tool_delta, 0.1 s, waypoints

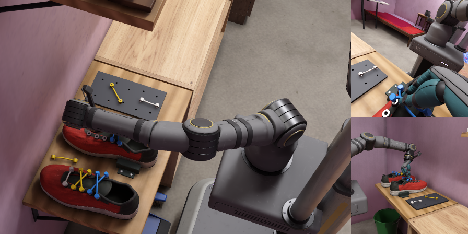R -4 1405 869, 0 91 42, 99 5 -10, 0, tips 13 34 106, 15 45 106, 5 37 54. Base. Camera 1515, 9 84 54, 99 -11 0

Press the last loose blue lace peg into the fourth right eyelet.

R496500503500500500500t501513496i501489495m500500500 B500500500
